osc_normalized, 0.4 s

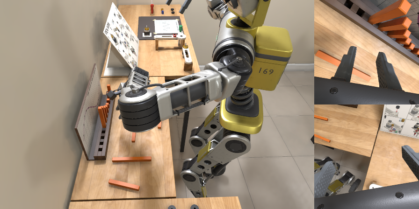R 335 -279 377, 41 41 -82, 71 -70 1, 110. L 430 210 114, 41 5 -91, 59 -78 23, 34. Base. Camera 101 781 769, 21 -69 -69, -96 -29 0

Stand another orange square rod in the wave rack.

[0.000, 0.000, 0.000, 0.000, 0.000, 0.000, -1.00, -0.093, -0.047, -0.003, -0.324, 0.158, 0.257, 0.38, 0.000, 0.000, 0.000]
